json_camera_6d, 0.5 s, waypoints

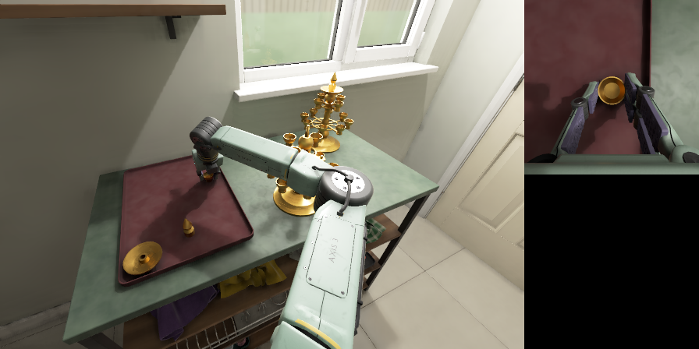R -195 -1 786, -22 42 88, 89 -28 35, 36. Base. Camera 521, 0 -79 -62
{"arm": {"position": [-0.195, -0.001, 0.786], "rotation": [-0.398, -0.860, 0.319, 0.892, -0.281, 0.354], "gripper": 0.036}, "base": [0.000, 0.000, 0.000]}

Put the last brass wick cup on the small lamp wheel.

{"arm": {"position": [-0.195, -0.030, 0.763], "rotation": [-0.398, -0.861, 0.318, 0.892, -0.281, 0.355], "gripper": 0.027}, "base": [0.000, 0.000, 0.000]}
